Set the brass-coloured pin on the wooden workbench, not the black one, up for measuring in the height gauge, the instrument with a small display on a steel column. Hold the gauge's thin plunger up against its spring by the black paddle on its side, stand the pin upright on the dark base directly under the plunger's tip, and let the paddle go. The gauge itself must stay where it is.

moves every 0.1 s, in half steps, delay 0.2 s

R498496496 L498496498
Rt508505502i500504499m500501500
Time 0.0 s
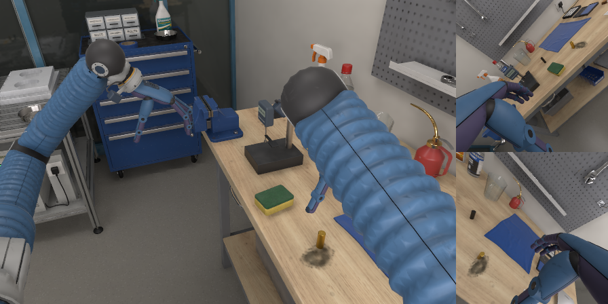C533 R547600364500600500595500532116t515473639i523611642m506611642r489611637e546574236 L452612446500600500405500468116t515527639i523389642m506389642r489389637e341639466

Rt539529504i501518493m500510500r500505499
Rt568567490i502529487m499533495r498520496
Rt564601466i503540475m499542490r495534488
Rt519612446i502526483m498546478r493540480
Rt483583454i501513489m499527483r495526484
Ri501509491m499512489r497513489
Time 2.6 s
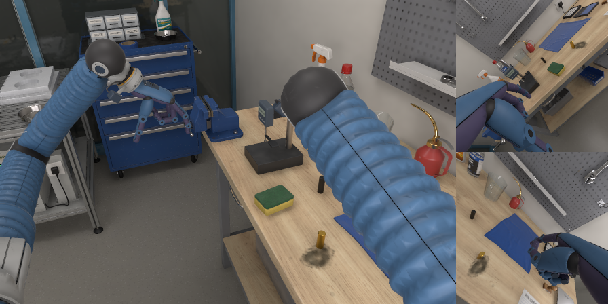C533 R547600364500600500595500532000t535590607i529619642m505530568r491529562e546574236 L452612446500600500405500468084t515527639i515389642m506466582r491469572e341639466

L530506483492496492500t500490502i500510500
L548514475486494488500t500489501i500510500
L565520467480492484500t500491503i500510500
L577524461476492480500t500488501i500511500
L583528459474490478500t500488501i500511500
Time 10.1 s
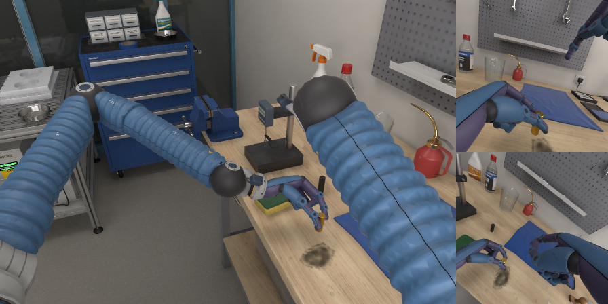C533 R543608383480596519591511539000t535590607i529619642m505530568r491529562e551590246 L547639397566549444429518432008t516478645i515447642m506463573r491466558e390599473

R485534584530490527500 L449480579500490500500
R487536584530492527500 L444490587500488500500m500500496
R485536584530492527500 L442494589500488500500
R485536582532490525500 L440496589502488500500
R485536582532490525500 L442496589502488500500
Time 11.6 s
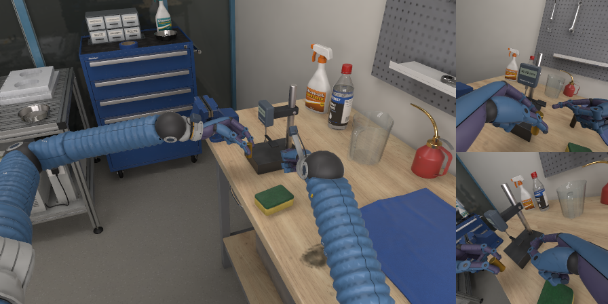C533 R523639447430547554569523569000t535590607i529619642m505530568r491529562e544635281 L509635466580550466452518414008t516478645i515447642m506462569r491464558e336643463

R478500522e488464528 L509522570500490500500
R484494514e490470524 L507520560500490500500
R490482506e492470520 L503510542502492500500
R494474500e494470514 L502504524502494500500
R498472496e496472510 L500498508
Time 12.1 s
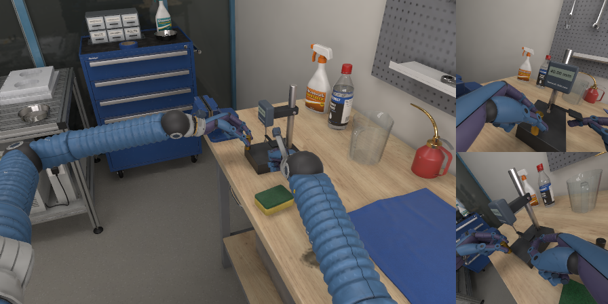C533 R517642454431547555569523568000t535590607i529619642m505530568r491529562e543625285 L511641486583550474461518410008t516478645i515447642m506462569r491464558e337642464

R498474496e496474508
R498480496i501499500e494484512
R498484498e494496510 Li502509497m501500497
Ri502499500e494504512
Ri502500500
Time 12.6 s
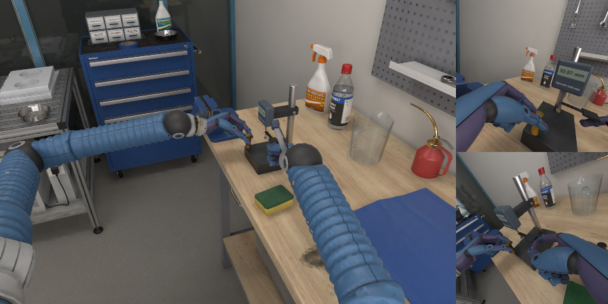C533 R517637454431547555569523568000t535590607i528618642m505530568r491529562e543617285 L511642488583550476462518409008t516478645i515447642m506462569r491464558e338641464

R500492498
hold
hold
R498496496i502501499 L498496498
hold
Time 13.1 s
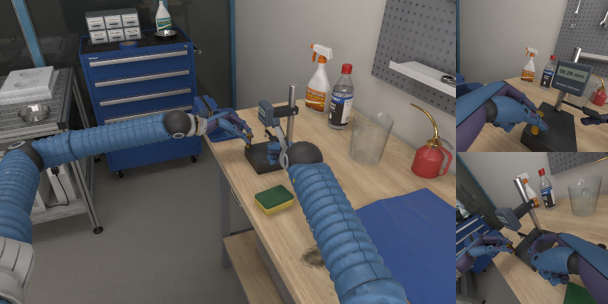C533 R517636454431547555570523568000t535590607i529617642m505530568r491529562e543618285 L511642488583550476463518409008t516478645i516447643m507462569r491464558e338642464

L504496496t500492500i500510496m500501497
L510496494
Ri501501500 L520498490
L528500489
L532500487
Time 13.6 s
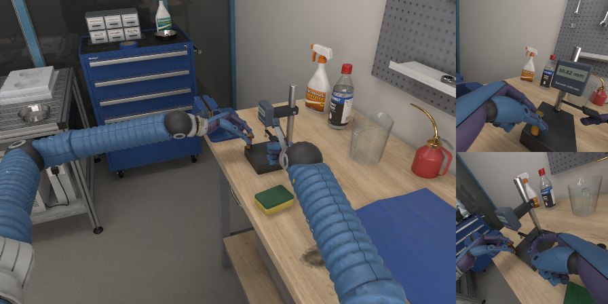C533 R517637454431547555569523568000t535590607i530617642m505530568r491529562e543618285 L512642488583550476462518409008t516478645i515447643m506462568r491464558e339640465

Ri501501500 L534500485
L532500487
Ri500501500 L528498489
Ri500501500 L520498490
L514498490
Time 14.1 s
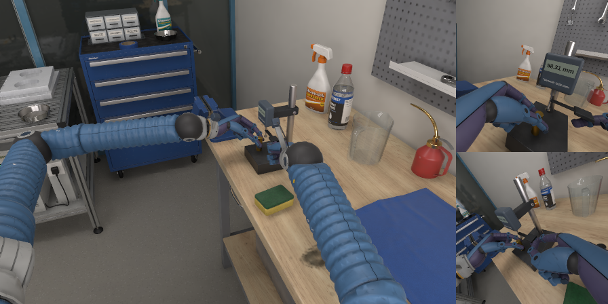C533 R517637454431547555569523568000t535590607i530618642m505530568r491529562e543618285 L521644485583550476462518409008t516478645i515447643m506462568r491464558e347632468

L506500494
Ri501501499 L502498496
Ri501502499 L500498498
Ri501501499
Ri501500500 L500498498
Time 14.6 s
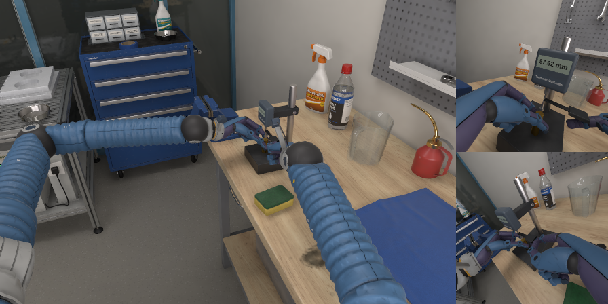C533 R517636454431547555569523568000t535590607i529619642m505530568r491529562e543618285 L524644484583550476462518409008t517478645i515447642m506463568r491464558e349630469

Ri501499500
hold
hold
Ri501500500
L500496498
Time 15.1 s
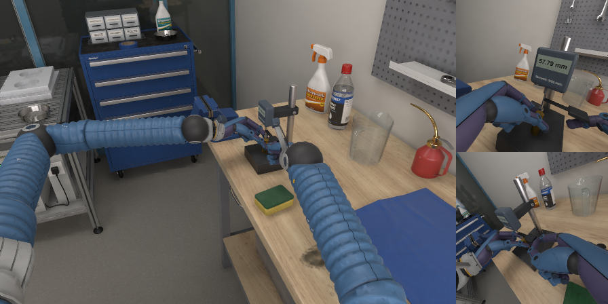C533 R517637454431547555569523568000t535590607i529618642m505530568r491529562e543618285 L525645484583550476462519409008t517478645i515447642m506463567r491464558e349630469

L502496498t498492500i502509497
L504498500
L502500500
hold
L498500498
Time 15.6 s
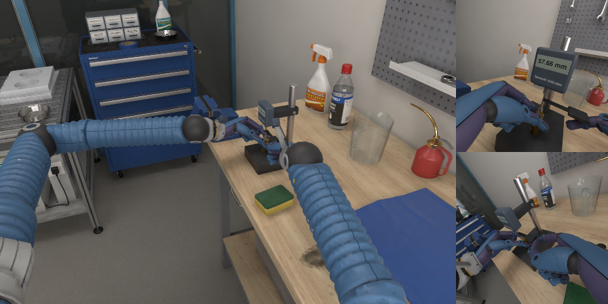C533 R517637454431547555569523568000t535590607i529618642m505530568r491529562e543618285 L525645484583550476462518409008t517478645i516447643m506463567r491464558e350629469

hold
hold
L496500498
L494500498
L492500496
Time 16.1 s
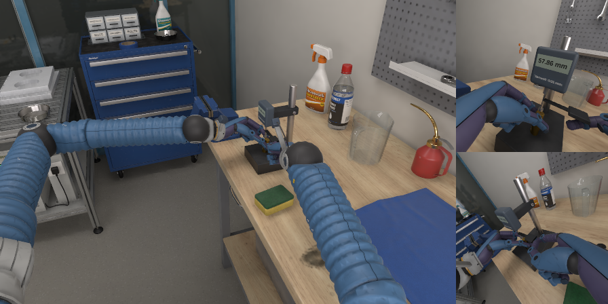C533 R517637454431547555569523568000t535590607i529618642m505530568r491529562e543618285 L525645484583550476462518409008t517478645i516447643m506463567r491464558e349629469

Ri502500500 L494500496
hold
hold
L498494498
hold
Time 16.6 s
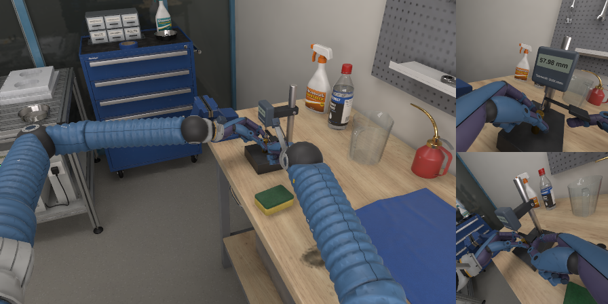C533 R517637454431547555569523568000t535590607i530618642m505530568r491529562e543618285 L524645484583550476463519409008t517478645i516447643m506463567r491464558e348630469

Ri501500500
hold
hold
Ri500500499
hold
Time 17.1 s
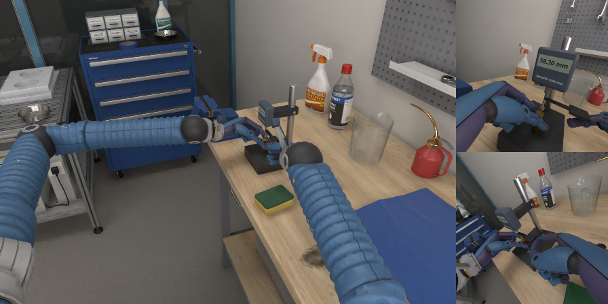C533 R517637454431547555570523568000t535590607i530618642m505530568r491529562e543618285 L524645484583550476463518409008t516478645i516447643m506463567r491464558e348631469

hold
Ri501500500 Li500508496
Ri501499500 Lt499496500i500504498m500500499
Ri501499501 Lt500501500i501500500m500500499
Li501500500m500500499
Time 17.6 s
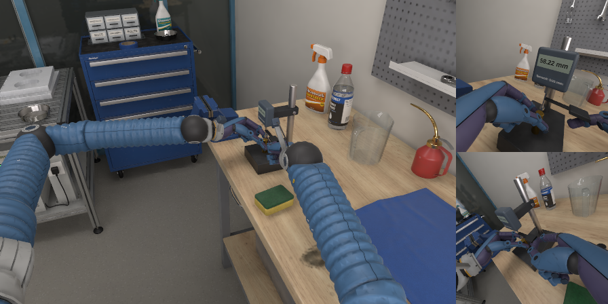C533 R517636454431547555569523568000t535590607i529617642m505530568r491529562e543618285 L524645484583550476463518409008t516478645i515447643m506463567r491464558e348631469

Lt500501500i500499500m500500499
Ri501502500 Lt500501500i500499500m500500499
Lt499502500i500498500m501500500
Ri501502499 Lt499506500i500495500m500501501r500501501
Lt498511499i499489499m500503505r500502506
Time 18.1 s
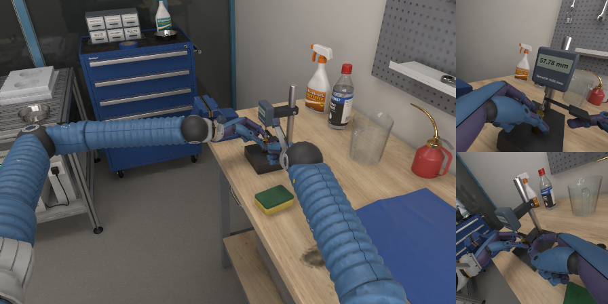C533 R517637454431547555569523568000t535590607i529618642m505530568r491529562e543618285 L524645484583550476463518409011t517480645i516445643m506462567r491464558e348631469

Lt498512498i499485499m500504506r500502506
Lt498513498i499485499m501503506r500502507
Lt499509499i500489500m501503505r500502506
Lt499505499m500502505r500502506
Lt499501500m500500503
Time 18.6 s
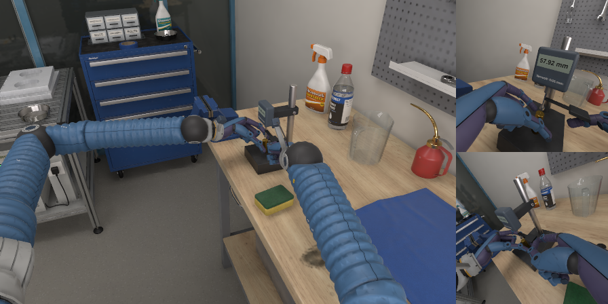C533 R517636454431547555569523568000t535590607i529618642m505530568r491529562e543618285 L524645484583550476463518409033t516495644i515427642m507467573r491467565e348631469

Lt499498500m500500503
Lt499497500m500500503
Lt499497500m500500503
Lt499497500
Ri501500500 Lm500500503
Lm500500503
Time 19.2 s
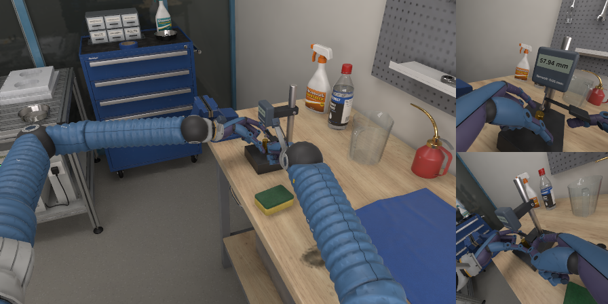C533 R517637454431547555569523568000t535590607i529618642m505530568r491529562e543618285 L524645484583550476463518409035t516495643i515424642m506467577r491469570e348631469

hold
Lm500500503
R498498498i501501500
R498500498 L496496498m500500502
R498504498 L492498498
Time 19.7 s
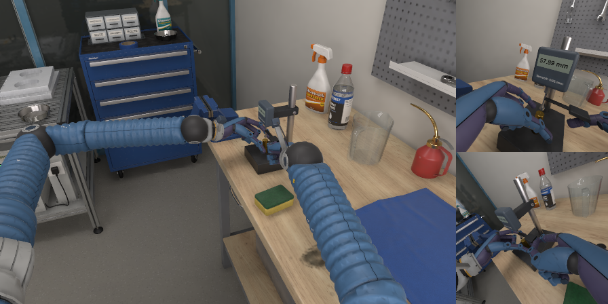C533 R517637454431547555569523568000t535590607i529618642m505530568r491529562e543618285 L524645484583550476463518409034t516494644i515424642m506466579r491469570e348630469

R498508496 L484496502
R500512494 L472492505
R504510490i501500500 L458484509
R510506484 L444478513
R520498472i500499500 L432468517
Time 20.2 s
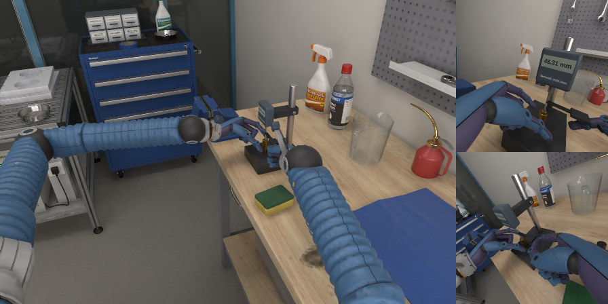C533 R517640454431547555569523568000t535590607i530619642m505530568r491529562e543620284 L520645485583550476463518409034t516494644i515424642m506466579r491469570e344636467

R531490461i499499500 L424460519
R539476453 L426456519e454540473
R543462449 L432460517e458530475
R545454447 L446468513e470520481
R541450451 L462476509
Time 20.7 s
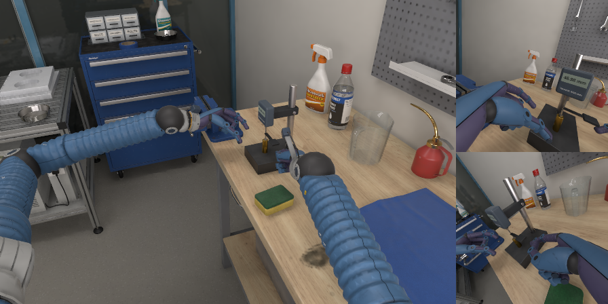C533 R525638445431547555570523568000t535590607i530618642m505530568r491529562e547620275 L502636490583550476463518409034t516494644i515424642m506466579r491469570e331649460

R531458461 L480486504
R522472474
R510484486 L498496498
hold
R498494496
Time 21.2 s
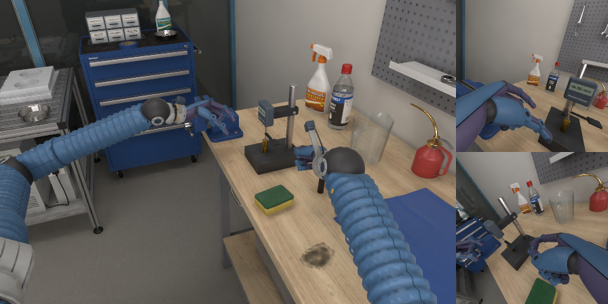C533 R534629436431547555570523568000t535590607i529618642m505530568r491529562e550618268 L495633492583550476463518409034t516494644i515424642m506466579r491469570e328651458

hold
hold
R500496496
hold
R498494496
R498492494 L500494496
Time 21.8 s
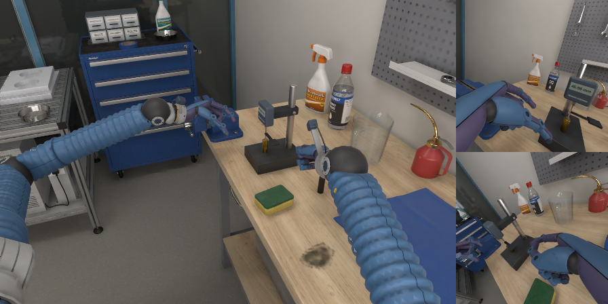C533 R534628436431547555569523568000t535590607i529618642m505530568r491529562e550618267 L495633492583550476462518409034t516494644i515424642m506466579r491469570e328651458

hold
hold
hold
hold
hold
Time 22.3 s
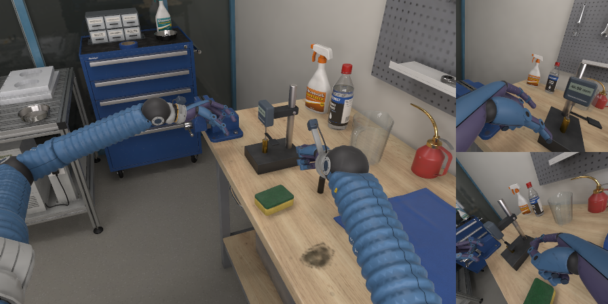C533 R534628435431547555569523568000t535590607i529618642m505530568r491529562e550618267 L495633492583550476463518409034t516494644i515424642m506466579r491469570e329651458

hold
hold
hold
hold
hold
